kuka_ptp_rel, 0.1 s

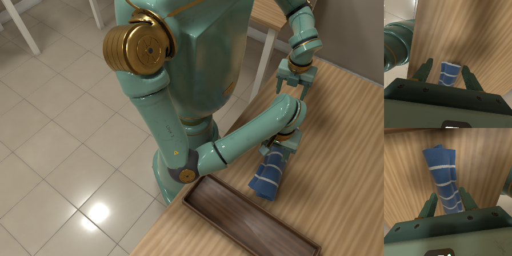R joints 31 13 -52 110 88 -147 19, 361 -56 97, 8 1 -100, -98 -17 -9, 54. L joints 28 39 -52 135 97 -142 43, 296 172 120, 9 1 -100, 98 17 9, 70. Torso joints 447. Base. Camera 407 -533 878, -33 43 -84, 80 60 0

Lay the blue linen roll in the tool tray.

R: PTP_REL {A1 2.66, A2 -0.63, A3 -1.89, A4 -2.52, A5 1.56, A6 1.04, A7 0.64}
R: GRIP(61.9)
L: PTP_REL {A1 0.27, A2 1.96, A3 1.62, A4 -0.18, A5 2.22, A6 0.71, A7 -1.88}
L: GRIP(83.3)
SET_torso({t1 -0.9})
